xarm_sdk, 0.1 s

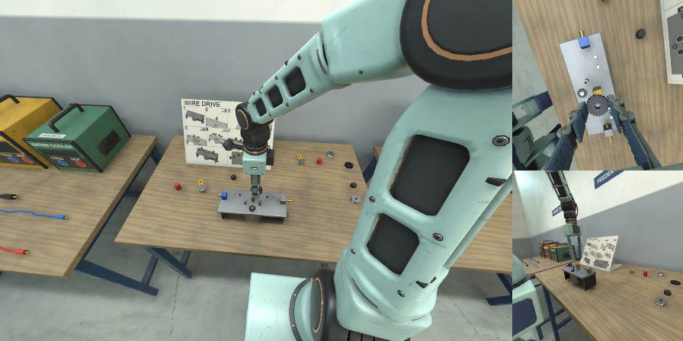R 360 179 175, 0 -1 -100, 100 2 0, 39. Base. Camera -3 143 691, 64 6 -76, 10 -100 0
arm.set_servo_cartesian([359.7, 178.9, 174.7, 179.8, 0.5, 91.1])
arm.set_gripper_position(243)
base.move(0.0, 0.0, 0.0)

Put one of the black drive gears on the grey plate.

arm.set_servo_cartesian([345.4, 211.6, 167.7, 179.9, 0.0, 91.2])
arm.set_gripper_position(185)
base.move(-0.1, 0.1, 0.0)
